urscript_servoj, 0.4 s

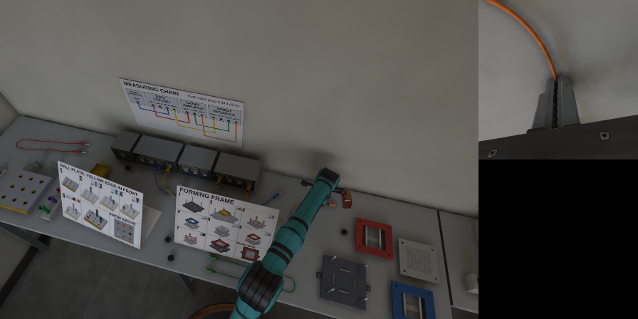R joints 37 17 89 0 74 65, 665 -458 15, 0 0 -100, 98 -21 0, 2. Base. Camera 63 -48 1268, 57 -3 -82, -3 -100 1
servoj([0.6495, 0.2898, 1.5539, 0.0033, 1.2909, 1.1348])
rq_move(250)
set_base([0.000, 0.000, 0.0000])

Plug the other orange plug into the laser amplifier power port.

servoj([0.6480, 0.2762, 1.5735, 0.0029, 1.2877, 1.1444])
rq_move(254)
set_base([0.000, 0.000, 0.0001])
